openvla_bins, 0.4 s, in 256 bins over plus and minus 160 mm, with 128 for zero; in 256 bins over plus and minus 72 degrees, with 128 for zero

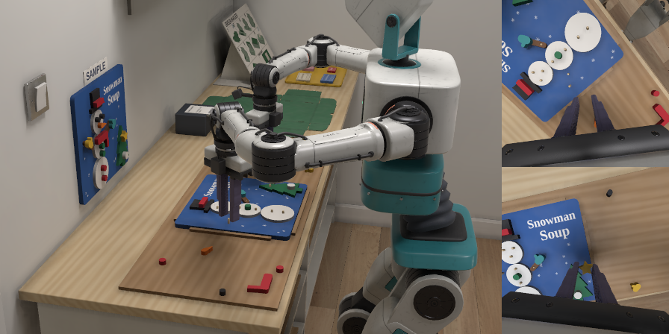R 35 -12 2072, -2 91 41, 54 -33 77, 30. L -54 115 1794, -1 91 41, 70 30 -65, 29. Base. Camera 1701, 1 -92 -40

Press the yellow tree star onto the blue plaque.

142 145 100 128 125 127 56 89 158 79 127 147 137 58 128 128 128
